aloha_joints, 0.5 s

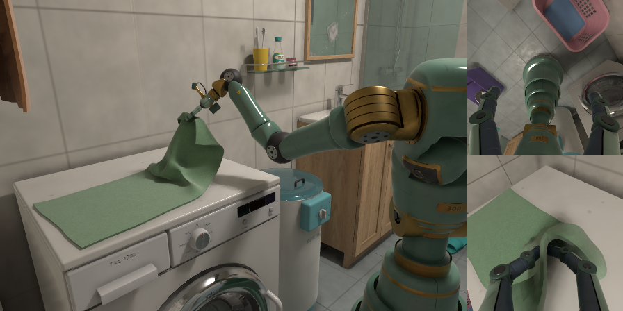R joints 135 146 -31 82 -133 98 -113, -223 -606 1022, 16 -77 -62, -99 -12 -11, 2, tips 0 -7 95, 0 6 94. L joints 100 18 -69 101 -82 111 -4, 357 -4 1021, 0 0 -100, 0 -100 0, 83, tips 0 50 96, 0 -49 97. Torso joints 311. Camera 711 -394 1204, -95 -8 -30, -7 100 -3
[1.742, 0.313, -1.200, 1.771, -1.428, 1.939, -0.074, 1.00, 0.000, 0.050, 0.096, 0.000, -0.049, 0.097, 2.364, 2.548, -0.548, 1.423, -2.324, 1.711, -1.964, 0.02, 0.000, -0.007, 0.095, 0.000, 0.006, 0.094, 0.311]

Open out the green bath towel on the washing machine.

[1.744, 0.312, -1.200, 1.771, -1.427, 1.940, -0.074, 1.00, 0.000, 0.050, 0.096, 0.000, -0.049, 0.097, 2.377, 2.526, -0.499, 1.381, -2.336, 1.736, -2.075, 0.00, 0.000, 0.016, 0.077, 0.000, -0.025, 0.067, 0.310]
